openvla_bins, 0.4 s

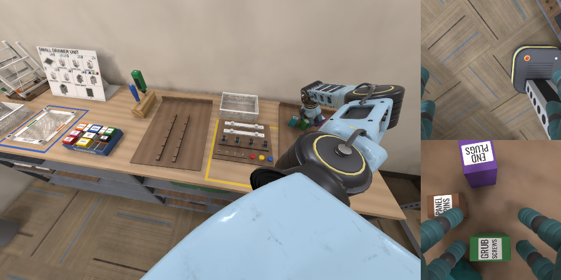R 545 -109 769, 48 46 75, 18 78 -59, 50, tips 19 -33 131, 19 33 131, -19 34 131, -19 -34 131. L -535 244 136, 0 61 80, 75 -53 40, 112, tips 19 66 131, 19 -66 131, -19 -66 131, -19 66 131. Base. Head -41 53. Camera 1398, 0 -60 -80

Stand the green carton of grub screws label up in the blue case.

128 128 128 128 128 128 92 128 132 128 128 124 128 128 121 128 128 132 128 128 128 128 128 128 128 255 128 128 128 128 128 128 128 128 128 128 128 128 128 128 128 128 128
